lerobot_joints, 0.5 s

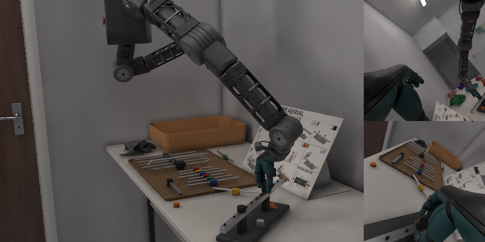R joints 47 55 -104 35 -26 70 38, 367 -538 97, -2 1 -100, -6 100 1, 34, tips 15 22 125, 24 72 126, 6 72 126, -10 40 66. L joints -19 26 7 135 96 -63 -58, 359 121 459, 25 -66 -71, -24 67 -70, 96, tips 15 12 123, 21 -106 124, 4 -106 125, -13 -107 122. Torso joints 617. Base. Camera -70 -1809 579, 14 97 -20, 99 -15 -4
{"right_j1.pos": 46.6, "right_j2.pos": 54.5, "right_j3.pos": -103.7, "right_j4.pos": 35.2, "right_j5.pos": -25.9, "right_j6.pos": 69.5, "right_j7.pos": 37.9, "right_grip.pos": 36, "right_thumb_x.pos": 15.0, "right_thumb_y.pos": 22.2, "right_thumb_z.pos": 124.5, "right_index_x.pos": 23.5, "right_index_y.pos": 71.7, "right_index_z.pos": 125.7, "right_middle_x.pos": 5.9, "right_middle_y.pos": 71.5, "right_middle_z.pos": 125.9, "right_ring_x.pos": -9.7, "right_ring_y.pos": 40.0, "right_ring_z.pos": 65.7, "left_j1.pos": -19.0, "left_j2.pos": 26.1, "left_j3.pos": 7.0, "left_j4.pos": 134.8, "left_j5.pos": 95.7, "left_j6.pos": -62.6, "left_j7.pos": -57.7, "left_grip.pos": 100, "left_thumb_x.pos": 15.1, "left_thumb_y.pos": 12.0, "left_thumb_z.pos": 123.1, "left_index_x.pos": 21.1, "left_index_y.pos": -105.7, "left_index_z.pos": 124.2, "left_middle_x.pos": 4.0, "left_middle_y.pos": -106.2, "left_middle_z.pos": 125.3, "left_ring_x.pos": -12.5, "left_ring_y.pos": -106.9, "left_ring_z.pos": 121.5, "t1.pos": 616.8, "forward.pos": 0.0, "left.pos": 0.0, "turn_left.pos": 0.0}

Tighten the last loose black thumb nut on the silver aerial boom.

{"right_j1.pos": 45.8, "right_j2.pos": 57.7, "right_j3.pos": -102.5, "right_j4.pos": 40.0, "right_j5.pos": -23.4, "right_j6.pos": 64.9, "right_j7.pos": 42.6, "right_grip.pos": 5, "right_thumb_x.pos": 15.1, "right_thumb_y.pos": 31.9, "right_thumb_z.pos": 124.6, "right_index_x.pos": 23.6, "right_index_y.pos": 58.7, "right_index_z.pos": 125.8, "right_middle_x.pos": 5.9, "right_middle_y.pos": 63.0, "right_middle_z.pos": 125.2, "right_ring_x.pos": -9.8, "right_ring_y.pos": 40.5, "right_ring_z.pos": 65.1, "left_j1.pos": -19.0, "left_j2.pos": 26.1, "left_j3.pos": 7.0, "left_j4.pos": 134.8, "left_j5.pos": 95.6, "left_j6.pos": -62.6, "left_j7.pos": -57.7, "left_grip.pos": 100, "left_thumb_x.pos": 15.0, "left_thumb_y.pos": 12.0, "left_thumb_z.pos": 123.1, "left_index_x.pos": 21.1, "left_index_y.pos": -105.7, "left_index_z.pos": 124.2, "left_middle_x.pos": 4.0, "left_middle_y.pos": -106.2, "left_middle_z.pos": 125.3, "left_ring_x.pos": -12.6, "left_ring_y.pos": -106.9, "left_ring_z.pos": 121.5, "t1.pos": 616.8, "forward.pos": 0.0, "left.pos": 0.1, "turn_left.pos": 0.0}
